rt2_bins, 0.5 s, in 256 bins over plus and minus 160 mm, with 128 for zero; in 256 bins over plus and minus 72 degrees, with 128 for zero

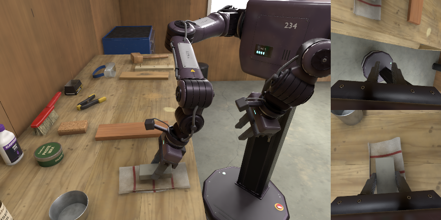R 634 -99 44, 35 -31 -88, -66 -75 0, 45. L 422 57 157, -13 -46 -88, -59 -68 44, 28. Camera 934 250 539, -60 -60 -52, -70 71 -1

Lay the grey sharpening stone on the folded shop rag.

0 128 128 111 128 128 128 174 128 128 128 128 128 128 190
